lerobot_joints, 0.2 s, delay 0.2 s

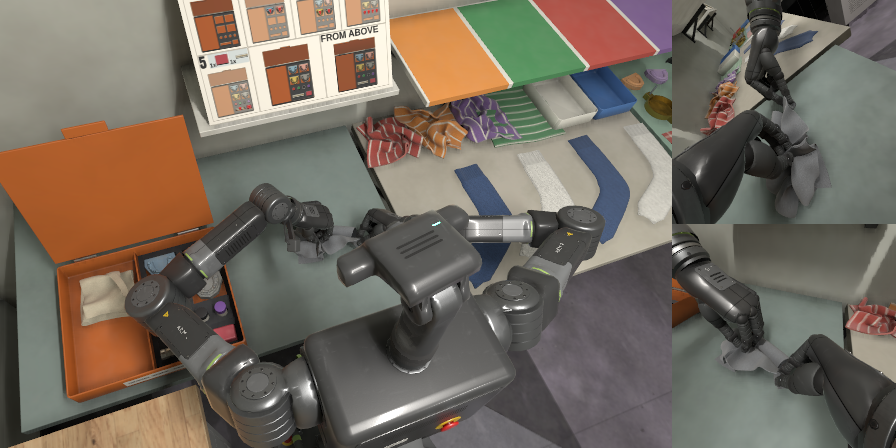R joints 60 64 -80 134 -149 47 -86, 388 -113 848, -2 54 -84, 100 3 0, 0, tips 14 42 126, 16 53 126, 6 45 63, -10 43 56, -22 42 51. L joints 68 29 -72 100 84 -63 -26, 427 -10 846, 0 -2 -100, -1 100 -2, 1, tips 16 -40 123, 22 -57 126, 4 -55 125, -13 -52 122, -28 -52 109. Torso joints 251. Base. Camera -114 215 1901, 46 -23 -86, -34 -94 7
{"right_j1.pos": 59.9, "right_j2.pos": 64.2, "right_j3.pos": -80.4, "right_j4.pos": 134.2, "right_j5.pos": -148.9, "right_j6.pos": 46.6, "right_j7.pos": -86.0, "right_grip.pos": 0, "right_thumb_x.pos": 14.4, "right_thumb_y.pos": 41.9, "right_thumb_z.pos": 125.6, "right_index_x.pos": 16.5, "right_index_y.pos": 53.3, "right_index_z.pos": 126.1, "right_middle_x.pos": 6.5, "right_middle_y.pos": 44.8, "right_middle_z.pos": 62.9, "right_ring_x.pos": -10.4, "right_ring_y.pos": 43.1, "right_ring_z.pos": 55.6, "right_little_x.pos": -21.8, "right_little_y.pos": 41.8, "right_little_z.pos": 50.6, "left_j1.pos": 68.1, "left_j2.pos": 29.2, "left_j3.pos": -71.6, "left_j4.pos": 100.4, "left_j5.pos": 84.1, "left_j6.pos": -63.4, "left_j7.pos": -26.0, "left_grip.pos": 1, "left_thumb_x.pos": 16.0, "left_thumb_y.pos": -40.4, "left_thumb_z.pos": 123.1, "left_index_x.pos": 21.7, "left_index_y.pos": -57.3, "left_index_z.pos": 125.5, "left_middle_x.pos": 4.1, "left_middle_y.pos": -55.2, "left_middle_z.pos": 124.9, "left_ring_x.pos": -13.1, "left_ring_y.pos": -51.6, "left_ring_z.pos": 122.1, "left_little_x.pos": -27.9, "left_little_y.pos": -51.9, "left_little_z.pos": 109.4, "t1.pos": 251.0, "forward.pos": 0.0, "left.pos": 0.0, "turn_left.pos": 0.0}

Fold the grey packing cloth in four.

{"right_j1.pos": 60.9, "right_j2.pos": 68.3, "right_j3.pos": -81.7, "right_j4.pos": 133.7, "right_j5.pos": -145.3, "right_j6.pos": 43.1, "right_j7.pos": -92.1, "right_grip.pos": 1, "right_thumb_x.pos": 16.4, "right_thumb_y.pos": 59.2, "right_thumb_z.pos": 119.8, "right_index_x.pos": 19.1, "right_index_y.pos": 35.6, "right_index_z.pos": 119.4, "right_middle_x.pos": 6.5, "right_middle_y.pos": 44.8, "right_middle_z.pos": 62.8, "right_ring_x.pos": -10.6, "right_ring_y.pos": 42.8, "right_ring_z.pos": 55.7, "right_little_x.pos": -21.4, "right_little_y.pos": 41.7, "right_little_z.pos": 50.5, "left_j1.pos": 66.6, "left_j2.pos": 25.7, "left_j3.pos": -73.2, "left_j4.pos": 98.2, "left_j5.pos": 80.9, "left_j6.pos": -61.5, "left_j7.pos": -25.1, "left_grip.pos": 0, "left_thumb_x.pos": 17.0, "left_thumb_y.pos": -54.9, "left_thumb_z.pos": 117.4, "left_index_x.pos": 20.6, "left_index_y.pos": -46.5, "left_index_z.pos": 121.5, "left_middle_x.pos": 4.4, "left_middle_y.pos": -50.4, "left_middle_z.pos": 122.7, "left_ring_x.pos": -13.0, "left_ring_y.pos": -50.8, "left_ring_z.pos": 121.8, "left_little_x.pos": -27.8, "left_little_y.pos": -51.8, "left_little_z.pos": 109.4, "t1.pos": 251.0, "forward.pos": 0.1, "left.pos": 0.0, "turn_left.pos": 0.0}
